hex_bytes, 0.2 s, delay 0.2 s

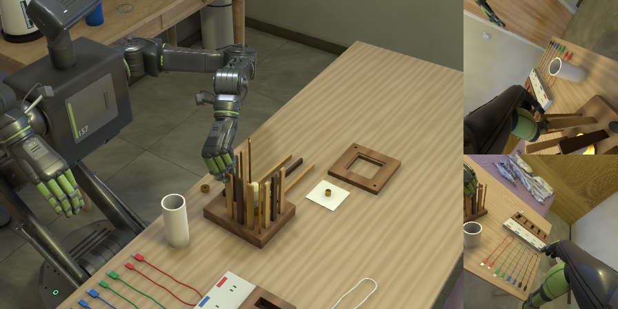R -378 821 879, 0 100 0, 80 0 -60, 96, tips 15 -12 123, 21 106 124, 4 106 125, -13 107 122, -28 104 102. L -37 948 1065, 34 90 -27, 61 0 79, 4, tips 15 -33 123, 16 -60 124, 6 -44 73, -10 -40 65, -21 -39 59. Base. Camera 1128, -2 64 77, 100 3 0

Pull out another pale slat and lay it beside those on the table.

800800800800800800000800800800800800800800800800800800800800800800800800800800800800FF68027F881A803809819800800800800800800800800800800800800
